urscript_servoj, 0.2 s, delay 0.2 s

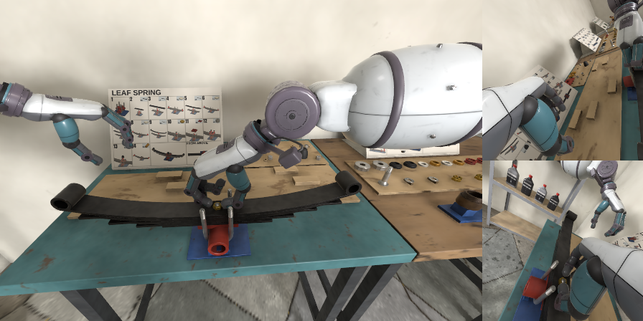R joints 148 46 -103 125 105 -42 -2, 575 25 96, 1 7 -100, 19 98 7, 7, tips 24 39 133, 27 77 136, 9 54 91. L joints -22 106 69 110 117 -46 -20, 718 298 170, 17 -20 -97, -63 73 -26, 57, tips 21 -19 153, 30 -97 155, 6 -96 155. Torso joints 271. Base. Head -4 31. Camera 270 -6 393, 85 -6 -52, -7 -100 0
servoj([2.5759, 0.7961, -1.7960, 2.1870, 1.8296, -0.7408, -0.0400]) # right
rq_move(241) # right
set_thumb([0.024, 0.039, 0.133]) # right
set_index([0.027, 0.077, 0.136]) # right
set_middle([0.009, 0.054, 0.091]) # right
servoj([-0.3832, 1.8430, 1.2028, 1.9273, 2.0358, -0.7982, -0.3491]) # left
rq_move(133) # left
set_thumb([0.021, -0.019, 0.153]) # left
set_index([0.030, -0.097, 0.155]) # left
set_middle([0.006, -0.096, 0.155]) # left
set_torso([0.271])
set_base([0.000, 0.000, 0.0000])
set_head([-0.0696, 0.5417])

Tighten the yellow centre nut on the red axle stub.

servoj([2.4579, 0.7668, -1.6848, 2.0800, 2.0858, -0.8821, -0.5051]) # right
set_middle([0.009, 0.055, 0.093]) # right
servoj([-0.3849, 1.8432, 1.2021, 1.9270, 2.0362, -0.7968, -0.3503]) # left
rq_move(134) # left
set_base([0.000, 0.000, -0.0001])
